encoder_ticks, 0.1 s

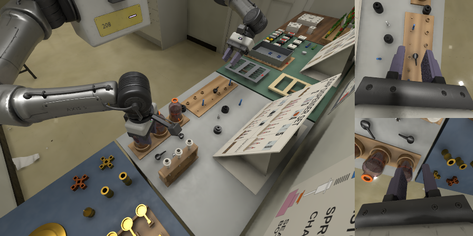R joints 79 45 -87 103 81 -87 28, 519 -218 189, -1 0 -100, 50 -87 0, 31. L joints 58 65 -67 105 117 -65 113, 470 270 206, -5 -70 -71, -100 7 0, 32. Torso joints 380. Base. Camera 789 -329 608, -47 41 -78, 69 73 -3
2942,2560,1061,3220,2974,1053,2366,31,2707,2793,1289,3240,3375,1307,3332,32,380,0,0,2048

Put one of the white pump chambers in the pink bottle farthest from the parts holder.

2961,2505,1051,3082,2985,1065,2285,31,2708,2793,1289,3240,3376,1306,3333,32,379,0,0,2048
